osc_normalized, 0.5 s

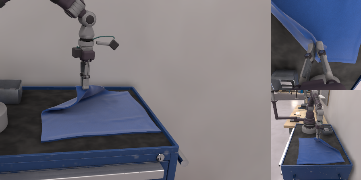R 293 70 97, 0 1 -100, 34 -94 -1, 3. Camera 191 -778 386, 28 90 -33, 96 -26 9

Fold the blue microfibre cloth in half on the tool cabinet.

[-0.184, -0.509, 0.151, -0.011, 0.001, -0.126, 1.00]
